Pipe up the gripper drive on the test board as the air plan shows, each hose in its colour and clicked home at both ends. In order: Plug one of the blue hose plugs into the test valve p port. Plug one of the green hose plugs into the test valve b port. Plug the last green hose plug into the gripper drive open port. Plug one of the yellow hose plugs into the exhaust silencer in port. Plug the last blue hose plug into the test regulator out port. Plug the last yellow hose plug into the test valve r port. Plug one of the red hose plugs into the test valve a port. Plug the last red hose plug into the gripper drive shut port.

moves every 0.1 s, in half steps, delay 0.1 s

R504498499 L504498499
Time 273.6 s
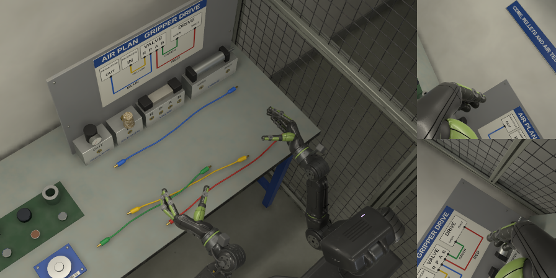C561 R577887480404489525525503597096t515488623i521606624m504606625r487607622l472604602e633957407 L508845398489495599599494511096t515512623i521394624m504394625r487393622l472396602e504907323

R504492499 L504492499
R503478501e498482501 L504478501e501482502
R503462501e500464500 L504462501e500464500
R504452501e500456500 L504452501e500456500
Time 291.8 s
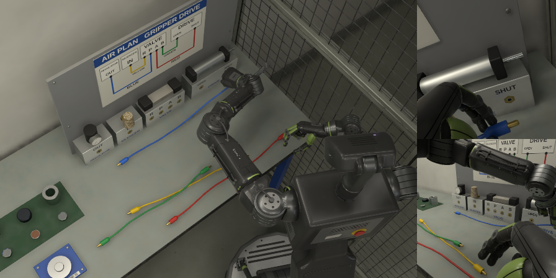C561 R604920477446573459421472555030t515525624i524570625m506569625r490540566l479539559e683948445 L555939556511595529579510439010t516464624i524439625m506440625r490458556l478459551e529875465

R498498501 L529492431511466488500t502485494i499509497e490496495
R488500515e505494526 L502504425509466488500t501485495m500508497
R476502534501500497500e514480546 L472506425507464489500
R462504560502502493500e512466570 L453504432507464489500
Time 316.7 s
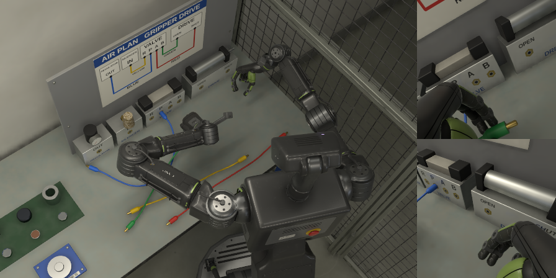C561 R561935546481581444419519556030t515525624i524570625m506570625r490540566l479539559e628900495 L518941503511598517564506423011t515467624i524441625m506442625r490457556l478458551e467874437

hold
hold
hold
hold
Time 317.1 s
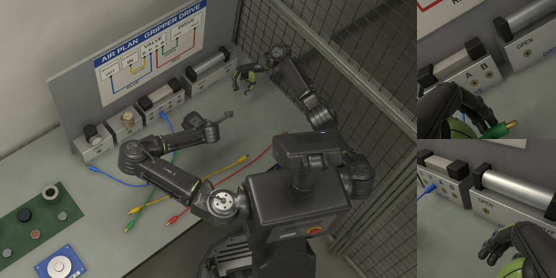C561 R562935546481581444419519556030t515525624i524570625m506570625r490540566l479539559e628901495 L519941503511598516564506423011t515467624i524441625m506442625r490457556l478458551e467874437

hold
L500506517507500502500
L496514531516498503500
L495516535517490500500
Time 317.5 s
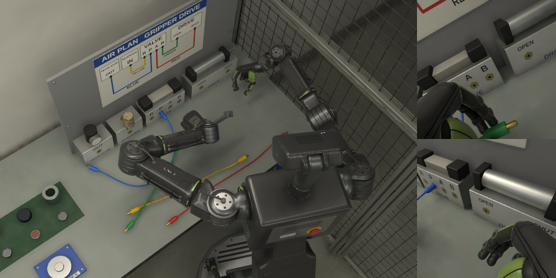C561 R562935546481581444419519556030t515525624i524570625m506570625r490540566l479539559e628900495 L518942506510597520564509423011t515467624i524441625m506442625r490457556l478458551e467875437

L497512535514480497500t502489497l500500499
L498506524506472494500
L500504513501468491500
L501502508501466491500e523506530
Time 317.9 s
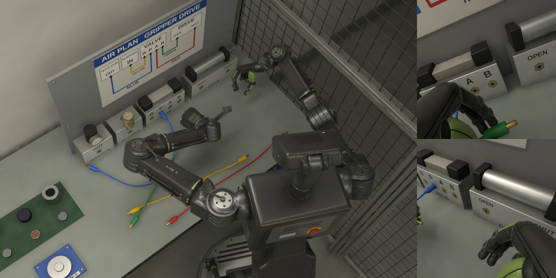C561 R562935546481581444419519556030t515525624i524570625m506570625r490540566l479539559e628900495 L517945513509595529576512436011t515468624i524441625m506442625r490457556l478458551e470879442

L502502506499466490500
L500500506499466490500
L500502506499466490500
L500502506499466490500
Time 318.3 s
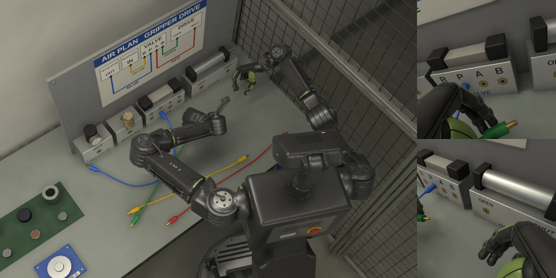C561 R562935546481581444419519556030t515525624i524570625m506570625r490540566l479539559e628900495 L516946515508595531590506458011t515468624i524441625m506442625r490457556l478458551e475881447

L500502506498466488500
L498502507498466488500
L498502507497466491500e522506522
L498502507497466491500
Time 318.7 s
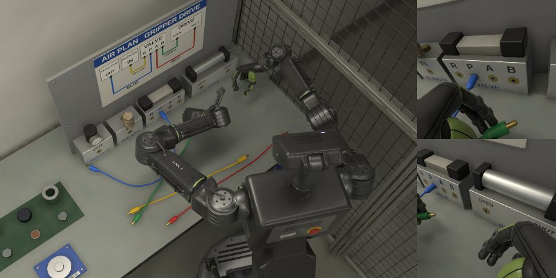C561 R562935546481581444419519556030t515525624i524570625m506570625r490540566l479539559e628900495 L516947517508595531598497483011t515468624i524441625m506442625r490457556l478458551e479885451

L498502507499466490500
L499504504499466490500
L497502503499466490500
L498504505499466492500
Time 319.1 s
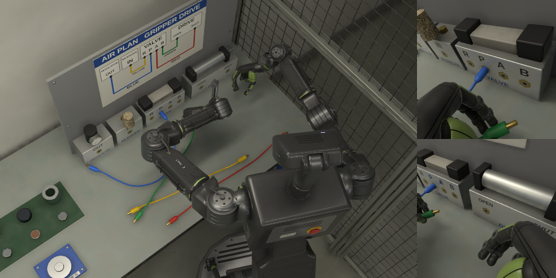C561 R562935546481581444419519556030t515525624i524570625m506570625r490540566l479539559e628900495 L515948518507594532599490509011t515468624i524441625m506442625r490457556l478458551e483887454

L498504505499466492500
L499504504499466492500e520506516
L497504503499464492500
L498502505499464492500
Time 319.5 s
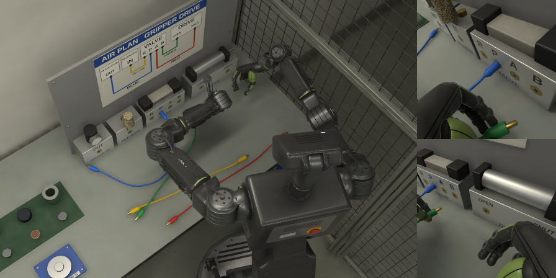C561 R562935546481581444419519556030t515525624i524570625m506570625r490540566l479539559e628901495 L514949520504594533593484534011t515468624i524441625m506442625r490457556l478458551e487889457

L497502503499466492500
L498502505500466494500
L494504506499466496500e528536507
L489506512499474496500e527538505
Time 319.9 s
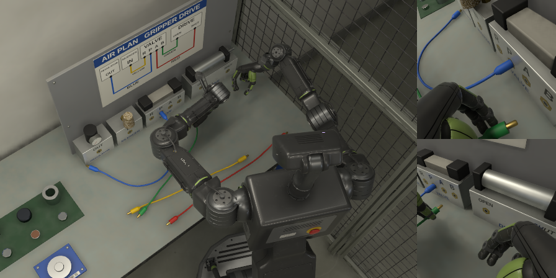C561 R562935546481581444419519556030t515525624i524570625m506570625r490540566l479539559e628901495 L513950522500594534579479558011t515468624i524441625m506442625r490457556l478458551e490891459

L484508516499484498500m500506497
L489502512i498506498
hold
hold
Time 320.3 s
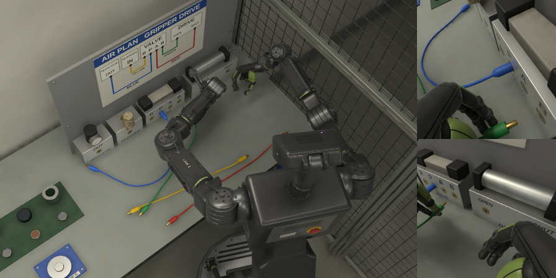C561 R562935546481581444419519556030t515525624i524570625m506570625r490540566l479539559e628901495 L510952524498594533572479566011t515468624i524441625m506443625r490457556l478458551e494896460

L501496497500500500500
hold
L500498500
L495494510497502497500
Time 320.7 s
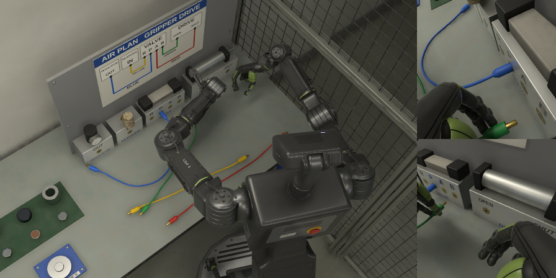C561 R562935546481581444419519556030t515525624i524570625m506570625r490540566l479539559e628901495 L510951524498595533572479566011t515468624i523441625m506443625r490457556l478458551e494896461

L489490518494502494500
L487490524491504493500
L486492522491504493500
L491492516
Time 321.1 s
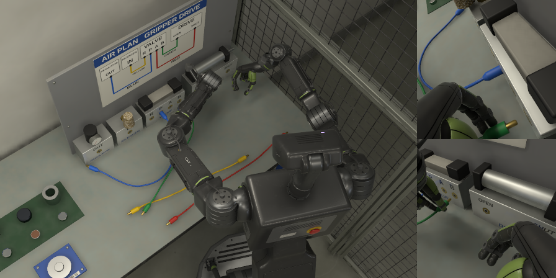C561 R562935546481581444419519556030t515525624i524570625m506570625r490540566l479539559e628901495 L508950529503596527573479565011t515468624i523441625m506443625r490457556l478458551e497894463

L494494508
L495498504
L496498501
L498498501
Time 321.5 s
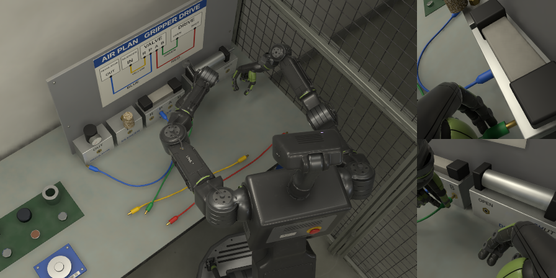C561 R562935546481581444419519556030t515525624i524570625m506570625r490540566l479539559e628901495 L506950531504596526573479565011t515468624i523441625m506443625r490457556l478458551e499893464

L499498503500500500500
L497498503
L497496503
L498496501
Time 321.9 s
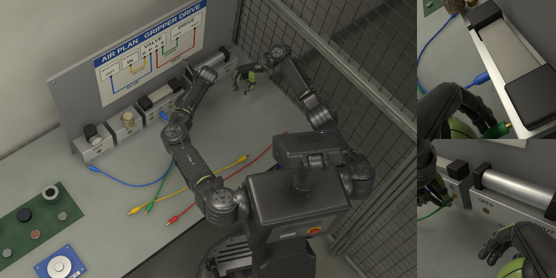C561 R562935546481581444419519556030t515525624i524570625m506570625r490540566l479539559e628901495 L505950532505596526573479565011t515468624i523441625m506443625r490457556l478458551e500892465

hold
Lt501488497m500506497
Lt501486495i499507497m500507496
Lt502481493i499510496m500509495
L497498499t503472489i498514494m499513493l501500501
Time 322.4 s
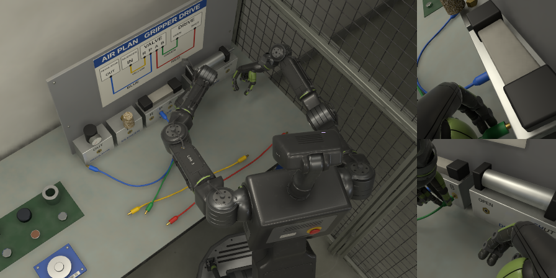C561 R562935546481581444419519556030t515525624i524570625m506570625r490540566l479539559e628900495 L505950532504596526573479565011t515467624i523441625m506442625r490457556l478458551e500892465

Lt503472488i498515494m499514492
hold
L498498501t504472488m499515492
L497498503
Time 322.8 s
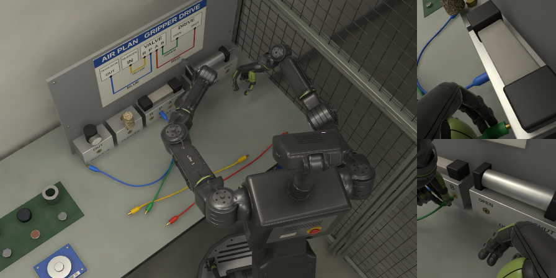C561 R562935546481581444419519556030t515525624i524570625m506570625r490540566l479539559e628900495 L505950532504596526573479565009t515466624i524442625m507442624r490457556l478458551e500892465

L494498506
L491498510
L489498512
L489496512
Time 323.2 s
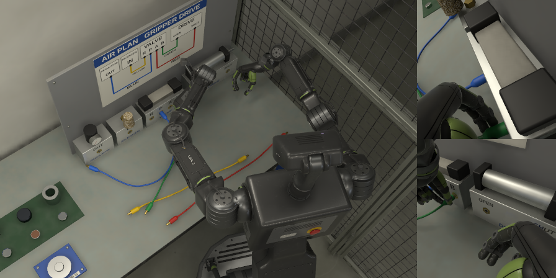C561 R562935546481581444419519556030t515525624i524570625m506570625r490540566l479539559e628900495 L504950533505597526573479565009t514466624i524442625m508442624r490457556l478458551e501892465

L486496515504500499500
L482498515511500490500t506472488
L482498515519500483500t505471488m498514494
L483496517508500497500
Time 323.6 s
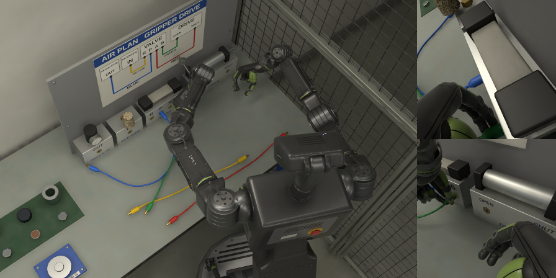C561 R562935546480581444419519556030t515525624i524570625m506570625r490540566l479539559e628900495 L504950534508596527572475565009t513466624i524442625m508442624r490457556l478458551e500892465

L486496515491500516500
L490494514491500516500
L488496515
hold
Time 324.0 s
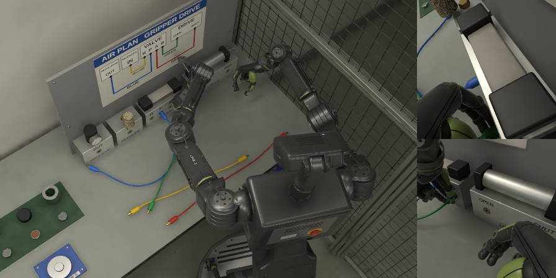C561 R562935546480581444419519556030t515525624i524570625m506570625r490540566l479539559e627900495 L503950535506597525573479565009t513466624i524442625m507442625r490457556l478458551e503892467

hold
L489496506503500503500
L494496502
L494496502
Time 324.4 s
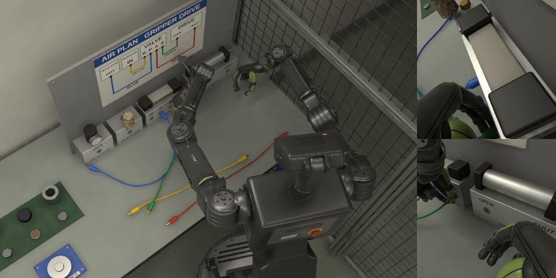C561 R562935546480581444419519556030t515525624i524570625m506570625r490540566l479539559e627900495 L503950535505597525573479565009t513466624i524442625m507442625r490457556l478458551e504892467

L494496502
hold
hold
Lt502485495i498507498m499507497
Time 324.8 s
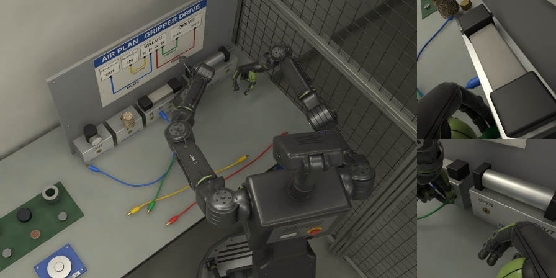C561 R562935546480581444419519556030t515525624i524570625m506570625r490540566l479539559e628900495 L503950535505597525573479565009t514466624i524442625m507442625r490457556l478458551e503892466

Lt499500500i499500500m500501500
Lt500502500i500498500m500498500
Lt500504500i501496500m501496500
Lt502507500i501492500m500492500r500501502l500501502
Lt502507500i500493500m500492499r500500504l500501504
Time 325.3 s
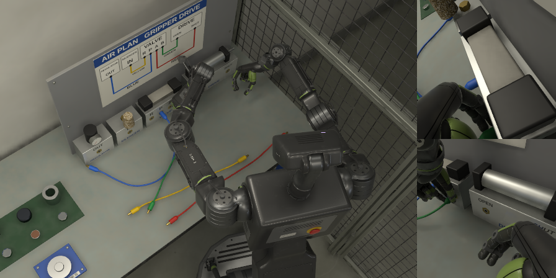C561 R562935546481581444419519556030t515525624i524570625m506570625r490540566l479539559e628900495 L502950536505597526573479565017t513470624i524438625m507438625r490457556l478458551e502892466

Lt502504500m499495500r500501504l500501503
Lt501500500r500503505l501501505
R503490484500502500500 L501486491500502500500t500501500i500498500m500498500r500503504
R503478467500506500500 L501466485500510500500r500501504l501501504
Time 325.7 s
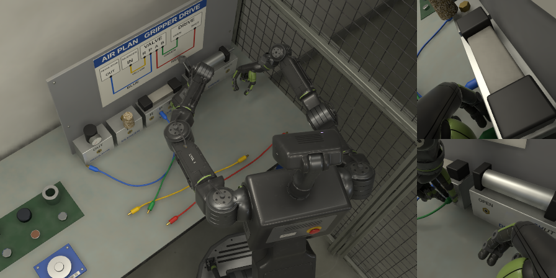C561 R562935546480581444419519556030t515525624i524570625m506570625r490540566l479539559e628901495 L502950535505596526573479565027t515475624i524433625m506432625r490459562l479460556e502892466

R505466447500512500500 L506448475500518500500t500501500m500499500r500500502l500500502e461478484
R506458432500518500500 L512440466500524500500r500500502e455474480
R509454423499522503500 L516438461500528500500r500500502l500500501
R509446416499524503500 L529446450500532500500
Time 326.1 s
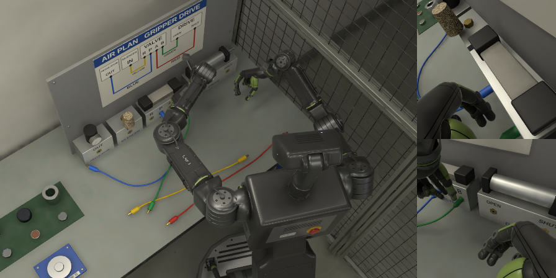C561 R563928534475581447426519565030t515525624i524570625m506570625r490540566l479539559e637912491 L504939530508596525582479553030t515476624i524431625m506431625r490460565l479461559e494888462

R510444412498526501500 L543458441500534500500e459474474
R509442410498528501500 L542472445500528500500e468462481
R508444413498526501500 L535482456500518500500e482468489
R506452426500518500500 L521490474499510498500e492480496
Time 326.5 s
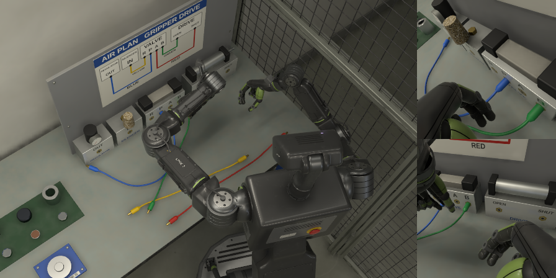C561 R564916516463581454441518579030t515525624i524570625m506570625r490540566l479539559e645920486 L512931518513596523592479534030t515476624i524431625m506431625r490460566l479461560e484882457

R504464446499510498500 Le497492499
R503480471497504499500
hold
R501496497
